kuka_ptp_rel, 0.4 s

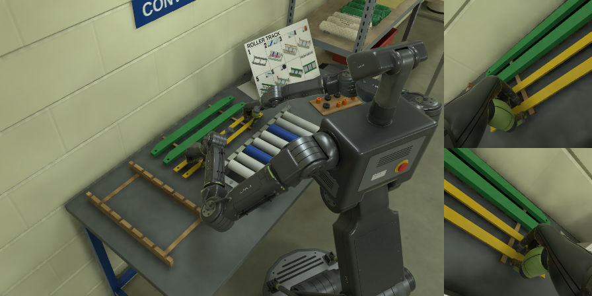R joints 78 2 -106 56 -120 41 -130, 613 63 24, 0 0 -100, 92 40 0, 4, tips 15 34 124, 15 62 125, 7 44 68, -10 40 60, -21 39 54. L joints 12 50 -20 108 23 -74 53, 477 372 24, 0 0 -100, -91 -41 0, 5, tips 15 -32 124, 16 -60 125, 6 -44 70, -10 -40 61, -21 -39 56. Torso joints 474. Base. Camera -532 752 1156, 65 -31 -70, -43 -90 0

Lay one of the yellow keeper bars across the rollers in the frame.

R: PTP_REL {A1 2.05, A2 1.03, A3 0.57, A4 2.55, A5 0.90, A6 1.77, A7 0.22}
R: GRIP(0.0)
R: SET_middle({middle_x 0.1, middle_y 0.1, middle_z -2.3})
R: SET_ring({ring_x 0.1, ring_y 0.8, ring_z -1.2})
R: SET_little({little_x -0.7, little_y 1.1, little_z -2.4})
L: PTP_REL {A1 1.32, A2 0.89, A3 0.79, A4 1.73, A5 1.72, A6 -2.58, A7 -0.36}
L: GRIP(0.0)
L: SET_middle({middle_x 0.1, middle_y -0.2, middle_z -4.2})
L: SET_ring({ring_x 0.1, ring_y 0.1, ring_z -2.7})
L: SET_little({little_x -0.8, little_y -0.6, little_z -2.1})
